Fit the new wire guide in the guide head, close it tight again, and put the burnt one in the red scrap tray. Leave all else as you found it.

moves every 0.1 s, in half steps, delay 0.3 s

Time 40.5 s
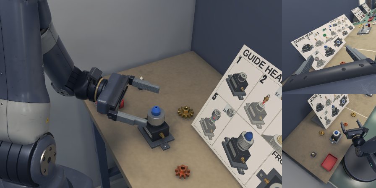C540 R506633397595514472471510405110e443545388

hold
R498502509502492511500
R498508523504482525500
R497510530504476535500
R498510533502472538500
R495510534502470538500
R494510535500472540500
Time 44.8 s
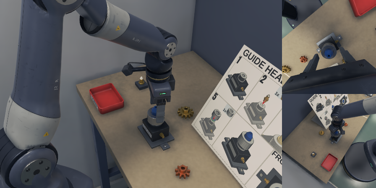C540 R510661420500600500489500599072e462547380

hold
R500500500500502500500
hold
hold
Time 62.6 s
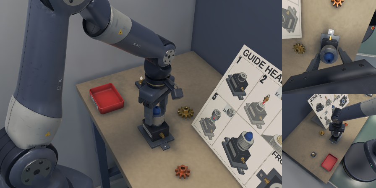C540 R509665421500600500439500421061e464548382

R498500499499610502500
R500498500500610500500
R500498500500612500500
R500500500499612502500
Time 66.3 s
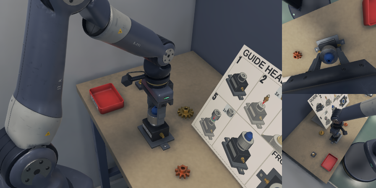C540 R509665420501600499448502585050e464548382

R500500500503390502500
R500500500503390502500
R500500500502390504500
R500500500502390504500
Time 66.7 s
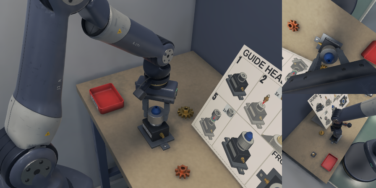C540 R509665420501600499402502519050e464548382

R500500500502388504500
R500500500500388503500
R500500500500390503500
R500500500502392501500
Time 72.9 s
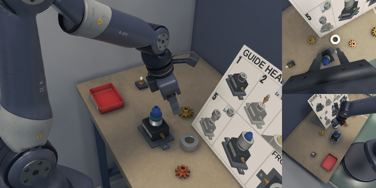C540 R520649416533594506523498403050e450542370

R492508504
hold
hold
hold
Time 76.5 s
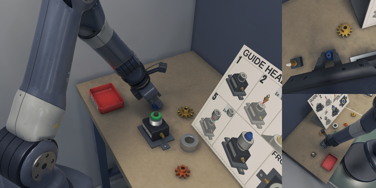C540 R514680453546586523544500410025e463557403

R500506497500500500515
hold
hold
hold
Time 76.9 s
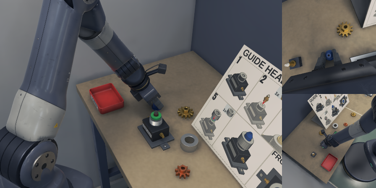C540 R513680453546586523544500410025e464558404

hold
R500488500
R500478500
R498468499
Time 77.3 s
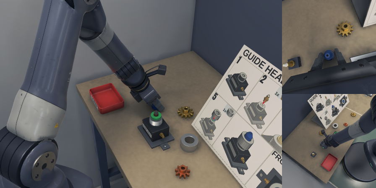C540 R513681453546586523544500410040e464559404

R501458498
R501436498
R499414494500500500510
R498408476500504500500
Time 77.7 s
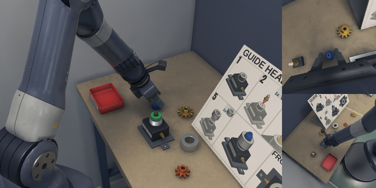C540 R513677453546586523544500410040e463556402

R497416453500508500500
R496440425500512500500
R494468404500516500500
R494488396499518502500
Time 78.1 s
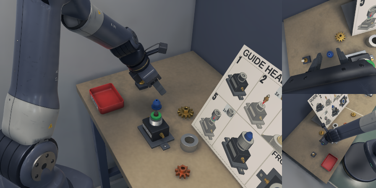C540 R513658450547585522542500409050e456549390

R494500404499516502500
R495512429500512500500
R496520458500508500500
R498514479
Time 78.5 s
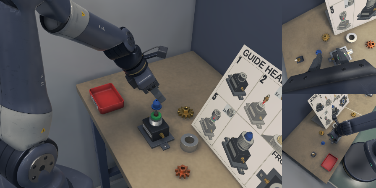C540 R512652429549586517532500405050e448542375

hold
hold
hold
hold
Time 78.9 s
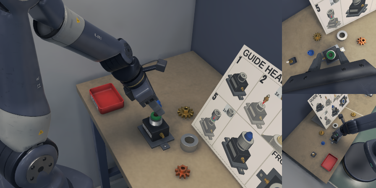C540 R511655421549586515527501404050e447542371

hold
R502500501
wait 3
R500516500
R500530500498502499492
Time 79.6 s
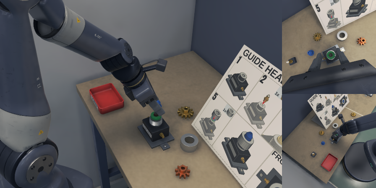C540 R511655421549586514527500404050e447542371

R500536500
R500532500500500500500
R500520497
hold
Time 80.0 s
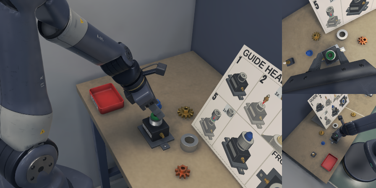C540 R511658421550586514527500404049e449542374

hold
R500498500500500500482
hold
hold
hold
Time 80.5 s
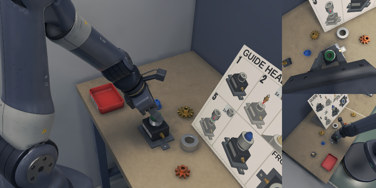C540 R511663421550586514527500404042e452544377

R500498500
R500488500
R500474500500500500492
R500468500
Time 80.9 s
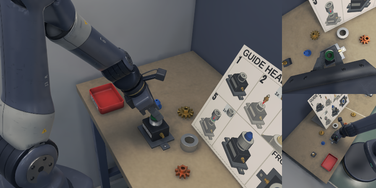C540 R511663421550586514527500404029e452544377

R499466502500498500500
R491462518500494500500
R482462541500490500500
R471478566500482500500
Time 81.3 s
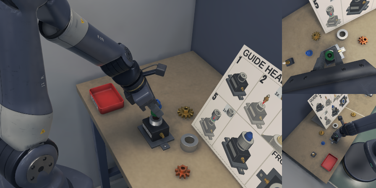C540 R511658421550586513527500404029e449542374

R464496586500476500500
R460510592502476501500
R460524588502476501500
R469550569502480501500
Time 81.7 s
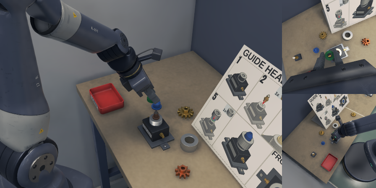C540 R507651430549586517534500406029e445542372

R480574545500486500500
R489588522
R495590506
R498574499
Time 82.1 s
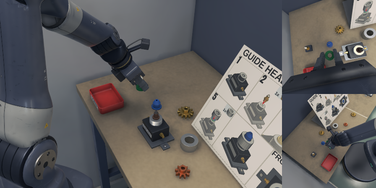C540 R499657448545586525550500413029e448545383

R498556496
R501538496
R502526497
R501514498
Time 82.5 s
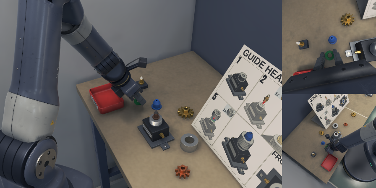C540 R498675452544586526552499415029e455552399

hold
hold
R498502499500500500515
R498502499500500500514
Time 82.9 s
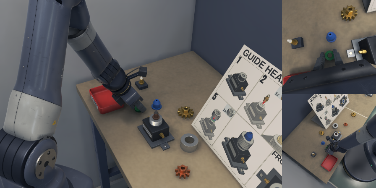C540 R498681451544586527552500415029e457556404

R500500500
hold
R501494498
R500478500
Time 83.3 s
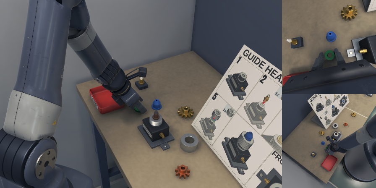C540 R498682451544586527552500415042e457556404

R500458500
R500432500
R502410497500500500491
R509400482502504501500
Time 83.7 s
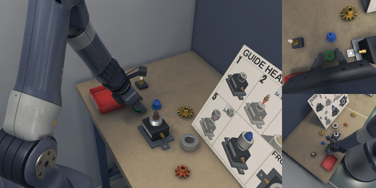C540 R498680451544586527552500415043e456555403

R517406463500510500500
R529432434500518500500
R540464412500524500500
R546484400500526500500
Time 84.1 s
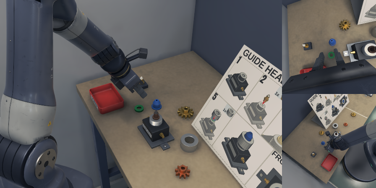C540 R498665451544586527552500415035e450546388

R543498405500526500500
R532512427498520499500
R522520454498512499500
R510516480
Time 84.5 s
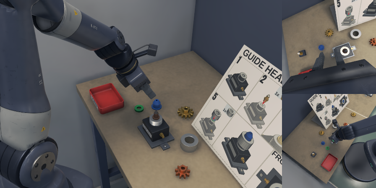C540 R505652435547586521539500408034e446542373

hold
R500500500500502500500
hold
R500502500
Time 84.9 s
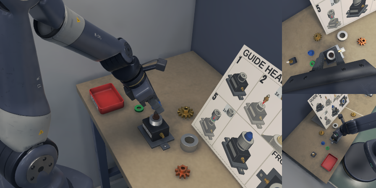C540 R511655421550586514527500404034e447542371

R501514498
R500528497500500500492
R498534499
R500530500
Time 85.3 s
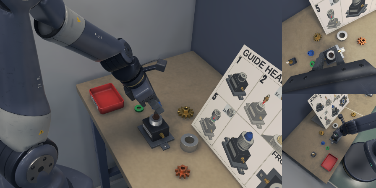C540 R511655421550586514526500404034e447542372

R500518500
hold
hold
R500500497500500500482
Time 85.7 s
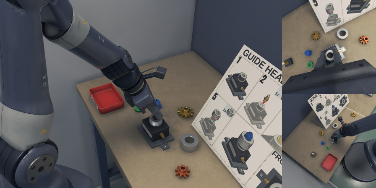C540 R511662421550586514526500404026e451543376

hold
hold
hold
hold
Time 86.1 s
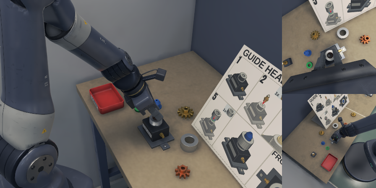C540 R511663421550586514527500404026e452544377

hold
R500496500
R500480500500500500490
R498462503500498500500
R484454515500492500500
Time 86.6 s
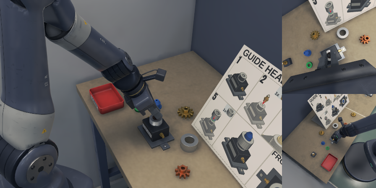C540 R511663421550586514526500404012e452544377

R466460532500486500500
R448476551500480500500
R431492566500474500500
R422500572500472500500
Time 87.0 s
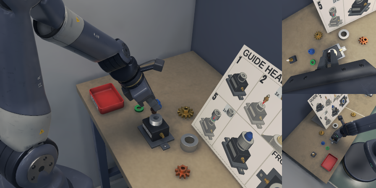C540 R510656423549586515529500404012e447542372

R422502572500470500500
R422502572500470503500
R423502570500470503500
R425508569502470501500
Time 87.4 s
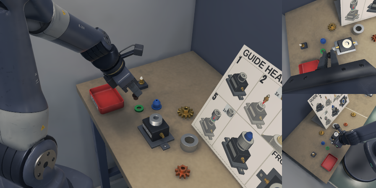C540 R494653438546585524548499412012e443541372

R427520565502472501500
R442540552500478500500
R458560536500484500500
R479560519
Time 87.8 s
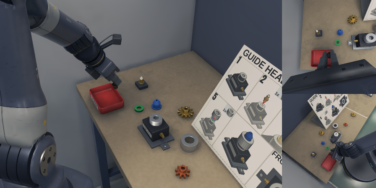C540 R477654453539586534566500425012e441542377

R492548504
R498526499500498503500
hold
R501498498500500500500
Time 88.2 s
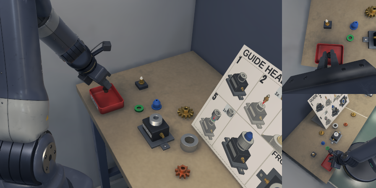C540 R469666460536586537573499431012e441546390

hold
hold
R500516500
R500534500500498500500
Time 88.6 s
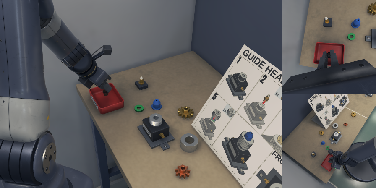C540 R469668460535586537573500432012e441547393

R499542502
R500536500500498500516
R500522500
hold
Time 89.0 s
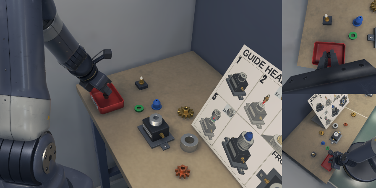C540 R469673460535586538574500432012e442549397

hold
hold
hold
hold
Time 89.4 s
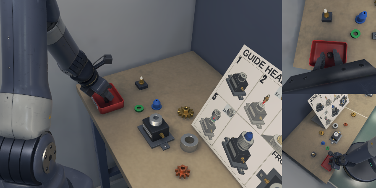C540 R469677461535586538574500433028e443552402

hold
R502498497
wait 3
R500490500
R500480500
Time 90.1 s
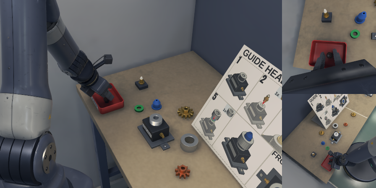C540 R469676461535586538574500433028e443552401

R500470500
R504464501
R519460514502504501500
R540462530503506500508
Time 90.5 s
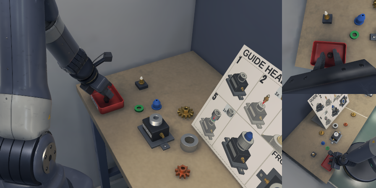C540 R469674461535586538574500433028e442551399

R561478545501510498500
R571494555500512500500
R576500559500512500500
R577498557501512498500
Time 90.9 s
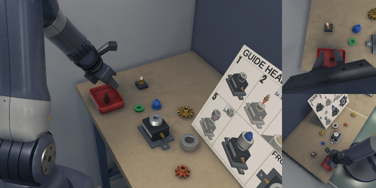C540 R475666465536585538572500431036e443548395

R574500552501510498500
R568504550501510498500
R547512534501508498500
R527520517
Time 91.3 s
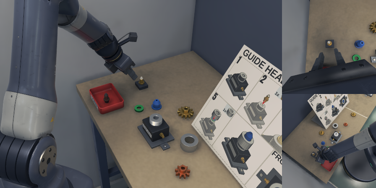C540 R492665478539585534565500424036e450554403

R512514507
hold
hold
hold
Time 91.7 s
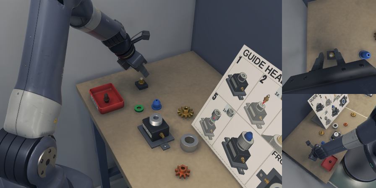C540 R501669485541585532562500421036e455560410

R498498499
hold
R498498499
R498498499
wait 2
R499512494
R500526490500502500500
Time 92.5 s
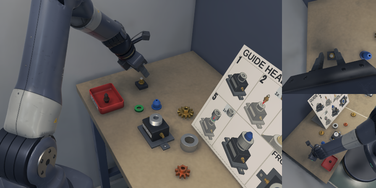C540 R501669485541585532562500421036e455560411

R499534492
R500530497
R500518497
hold
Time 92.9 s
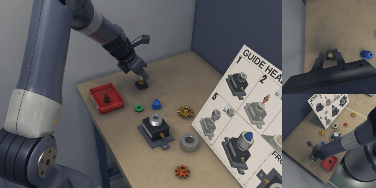C540 R500672484541585532561500421036e456561412

hold
R501498498500500500472
hold
hold
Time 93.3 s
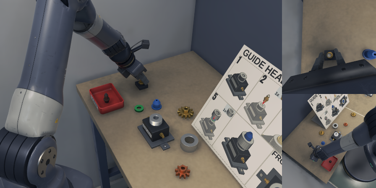C540 R500676484542585532561500421036e457563414

hold
hold
hold
R498496499
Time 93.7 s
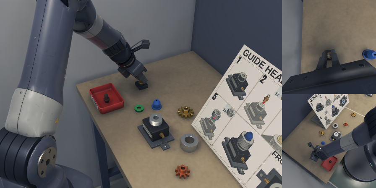C540 R500676484542585532561500421013e457563414

R500478500
R501458498500500500490
R500436493
R502422484500502500500
R508424456500508500500
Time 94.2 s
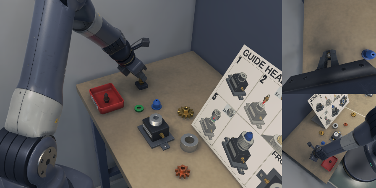C540 R500674484542585532561500421013e456562413

R515434426500514500500
R518460404500518500500
R518484394499518502500
R519496387499520502500
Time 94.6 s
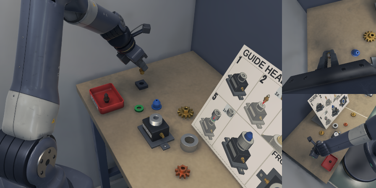C540 R502658477543585530558500419012e453554403

R520498385500522500500
R520498385498522499500
R519498387498520499500
R518500391500520500500
